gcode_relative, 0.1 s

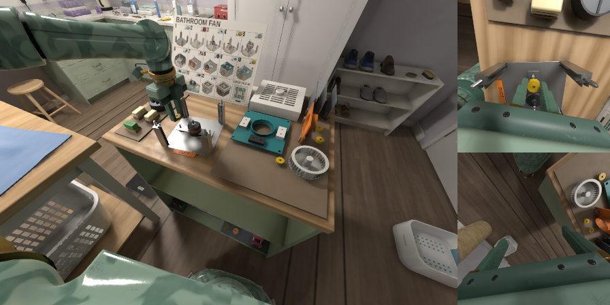R 418 -359 1114, 0 0 -100, 50 87 0, 110. L 561 300 935, 0 0 -100, 97 -26 0, 24. Base. Head 14 51. Camera 186 19 1263, 61 16 -78, 25 -97 0

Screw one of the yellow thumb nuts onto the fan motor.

T2 G91 G1 X-0.1 Y-0.1 Z-3.8 A0.0 B0.0 C0.0 S17.8
